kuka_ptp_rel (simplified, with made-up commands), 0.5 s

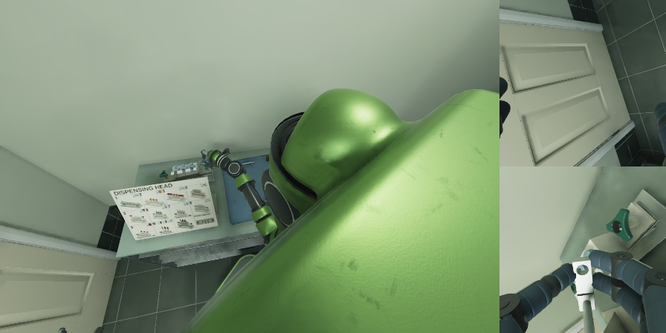R joints 23 -10 110 70 -25 113, 587 -337 223, 77 2 -64, -64 0 -77, 10, tips 0 -14 145, 12 14 146, -12 14 146. L joints 36 -13 113 2 -96 -20, 427 422 109, 68 18 -71, -68 -18 -71, 126, tips 0 75 145, 12 -74 147, -12 -74 147. Torso joints 744. Base. Head -52 55. Camera 77 -57 919, 35 -45 -82, -79 -61 0

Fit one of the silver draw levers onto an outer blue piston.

R: PTP_REL {A1 -2.61, A2 10.01, A3 -4.46, A4 -12.15, A5 -16.53, A6 3.31}
R: GRIP(0.0)
L: PTP_REL {A1 0.04, A2 -0.04, A3 0.05, A4 0.01, A5 0.00, A6 -0.04}
